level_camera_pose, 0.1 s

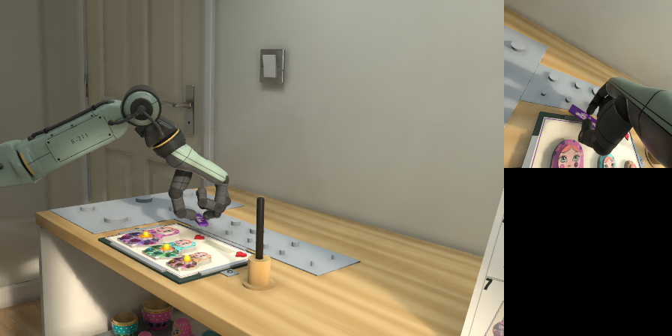R -95 308 1082, -2 100 -1, 95 3 30, 4, tips 23 38 128, 24 70 131, 8 52 83, -13 50 73. Camera 1140, 0 18 98, 100 -3 0
R476577520498600499595503530004t500500500i500500500m500500500r500500500

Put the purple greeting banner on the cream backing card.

R479577515498600499591503541000t500503499i500498499
